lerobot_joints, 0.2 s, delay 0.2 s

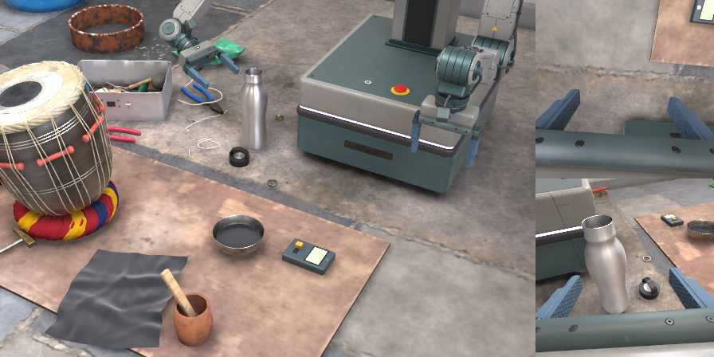R joints -24 45 65 127 -84 -131, 260 -463 203, 23 91 -34, 97 -24 0, 109. L joints 7 0 107 0 -114 0, 474 240 300, 0 0 -100, 0 -100 0, 110. Torso joints 287. Camera 1726 506 1137, -70 -39 -59, -49 87 0
{"right_j1.pos": -23.9, "right_j2.pos": 45.2, "right_j3.pos": 64.8, "right_j4.pos": 126.6, "right_j5.pos": -83.9, "right_j6.pos": -130.6, "right_grip.pos": 99, "left_j1.pos": 6.6, "left_j2.pos": 0.0, "left_j3.pos": 107.4, "left_j4.pos": 0.0, "left_j5.pos": -114.0, "left_j6.pos": 0.0, "left_grip.pos": 100, "t1.pos": 286.6}

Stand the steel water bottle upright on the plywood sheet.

{"right_j1.pos": -25.8, "right_j2.pos": 44.0, "right_j3.pos": 63.7, "right_j4.pos": 126.6, "right_j5.pos": -86.6, "right_j6.pos": -133.9, "right_grip.pos": 99, "left_j1.pos": 6.6, "left_j2.pos": 0.0, "left_j3.pos": 107.4, "left_j4.pos": 0.0, "left_j5.pos": -114.0, "left_j6.pos": 0.0, "left_grip.pos": 100, "t1.pos": 286.6}
